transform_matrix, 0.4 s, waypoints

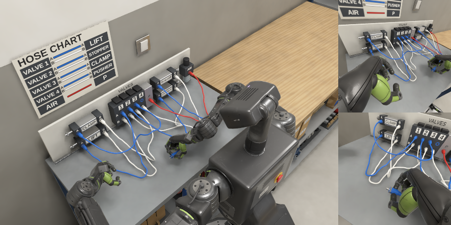R 347 79 64, -6 45 -89, 99 12 0, 3, tips 18 33 107, 19 57 108, 6 45 62, -10 42 56, -22 42 51. L 360 345 180, -17 -65 -74, -97 25 0, 14, tips 17 -26 106, 17 -68 108, 6 -43 74, -10 -40 66, -22 -39 60. Base. Camera -284 616 1147, 55 -46 -70, -67 -74 -4
right matrix: -0.106 0.993 -0.057 0.347 0.886 0.120 0.448 0.079 0.452 -0.003 -0.892 0.064; gripper: 0.003; thumb: 0.018 0.033 0.107; index: 0.019 0.057 0.108; middle: 0.006 0.045 0.062; ring: -0.010 0.042 0.056; little: -0.022 0.042 0.051
left matrix: -0.191 -0.967 -0.169 0.360 -0.713 0.255 -0.653 0.345 0.674 -0.004 -0.738 0.180; gripper: 0.014; thumb: 0.017 -0.026 0.106; index: 0.017 -0.068 0.108; middle: 0.006 -0.043 0.074; ring: -0.010 -0.040 0.066; little: -0.022 -0.039 0.060
base: 0.000 0.000 0.000

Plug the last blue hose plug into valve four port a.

right matrix: 0.323 0.931 0.171 0.416 0.827 -0.366 0.427 0.062 0.460 0.003 -0.888 0.103; gripper: 0.000; thumb: 0.019 0.047 0.098; index: 0.021 0.042 0.099; ring: -0.010 0.043 0.056; little: -0.021 0.041 0.051
left matrix: -0.191 -0.967 -0.169 0.360 -0.713 0.255 -0.653 0.345 0.675 -0.004 -0.738 0.180; gripper: 0.015; index: 0.017 -0.068 0.107; little: -0.021 -0.039 0.060
